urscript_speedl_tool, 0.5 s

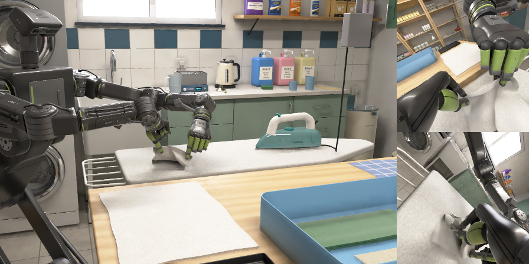R -131 391 1344, 28 93 22, -8 -21 97, 0, tips 14 38 125, 17 51 125, 7 45 63, -10 43 56, -22 42 51. L -33 416 1338, -29 94 -19, -9 17 98, 0, tips 14 -37 126, 16 -52 126, 7 -43 74, -10 -40 66, -21 -39 60. Camera 462, 0 24 97, 100 -1 0

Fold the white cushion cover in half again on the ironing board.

speedl(in_tool([0.000, 0.000, 0.000, 0.00, 0.00, 0.00]), a=5) # right
rq_move(255) # right
set_thumb([0.000, 0.000, 0.000]) # right
set_index([0.000, 0.000, 0.000]) # right
set_middle([0.000, 0.000, 0.000]) # right
set_ring([0.000, 0.000, 0.000]) # right
set_little([0.000, 0.000, 0.000]) # right
speedl(in_tool([0.000, 0.000, 0.000, 0.00, 0.00, 0.00]), a=5) # left
rq_move(255) # left
set_thumb([0.005, -0.040, -0.020]) # left
set_index([0.006, 0.038, -0.019]) # left
set_middle([0.000, 0.000, -0.008]) # left
set_ring([0.000, 0.000, -0.007]) # left
set_little([0.002, -0.001, -0.004]) # left
